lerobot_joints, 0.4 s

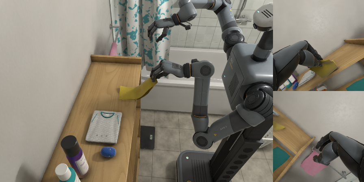R joints 76 105 -47 122 -96 51 -140, 532 -199 135, 41 8 -91, 89 16 42, 25, tips 17 26 124, 25 67 124, 6 68 124, -14 68 121. L joints 33 12 -27 140 -17 -96 30, 519 98 117, 66 -3 -75, -75 2 -66, 0, tips 15 -39 125, 24 -52 125, 6 -53 126, -13 -48 121. Torso joints 877. Camera 534 798 724, 7 -70 -71, -100 -10 0
{"right_j1.pos": 75.7, "right_j2.pos": 105.0, "right_j3.pos": -47.3, "right_j4.pos": 121.9, "right_j5.pos": -96.1, "right_j6.pos": 51.1, "right_j7.pos": -139.6, "right_grip.pos": 26, "right_thumb_x.pos": 16.6, "right_thumb_y.pos": 26.1, "right_thumb_z.pos": 123.7, "right_index_x.pos": 25.4, "right_index_y.pos": 67.4, "right_index_z.pos": 124.4, "right_middle_x.pos": 5.6, "right_middle_y.pos": 67.7, "right_middle_z.pos": 124.4, "right_ring_x.pos": -14.4, "right_ring_y.pos": 67.8, "right_ring_z.pos": 121.2, "left_j1.pos": 33.1, "left_j2.pos": 11.8, "left_j3.pos": -26.8, "left_j4.pos": 139.7, "left_j5.pos": -17.4, "left_j6.pos": -95.8, "left_j7.pos": 30.4, "left_grip.pos": 0, "left_thumb_x.pos": 14.7, "left_thumb_y.pos": -38.7, "left_thumb_z.pos": 125.2, "left_index_x.pos": 23.9, "left_index_y.pos": -52.0, "left_index_z.pos": 125.3, "left_middle_x.pos": 5.6, "left_middle_y.pos": -52.9, "left_middle_z.pos": 125.8, "left_ring_x.pos": -12.6, "left_ring_y.pos": -47.6, "left_ring_z.pos": 120.8, "t1.pos": 876.8}

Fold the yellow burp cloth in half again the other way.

{"right_j1.pos": 75.7, "right_j2.pos": 105.0, "right_j3.pos": -47.3, "right_j4.pos": 121.9, "right_j5.pos": -96.1, "right_j6.pos": 51.1, "right_j7.pos": -139.6, "right_grip.pos": 26, "right_thumb_x.pos": 16.1, "right_thumb_y.pos": 25.4, "right_thumb_z.pos": 124.1, "right_index_x.pos": 25.8, "right_index_y.pos": 67.4, "right_index_z.pos": 124.4, "right_middle_x.pos": 5.6, "right_middle_y.pos": 67.3, "right_middle_z.pos": 124.5, "right_ring_x.pos": -14.9, "right_ring_y.pos": 67.8, "right_ring_z.pos": 121.1, "left_j1.pos": 33.1, "left_j2.pos": 11.8, "left_j3.pos": -26.8, "left_j4.pos": 139.7, "left_j5.pos": -17.5, "left_j6.pos": -95.8, "left_j7.pos": 30.4, "left_grip.pos": 0, "left_thumb_x.pos": 19.8, "left_thumb_y.pos": -65.5, "left_thumb_z.pos": 114.5, "left_index_x.pos": 22.9, "left_index_y.pos": -36.9, "left_index_z.pos": 119.3, "left_middle_x.pos": 5.6, "left_middle_y.pos": -45.0, "left_middle_z.pos": 121.6, "left_ring_x.pos": -12.2, "left_ring_y.pos": -48.2, "left_ring_z.pos": 121.4, "t1.pos": 876.8}
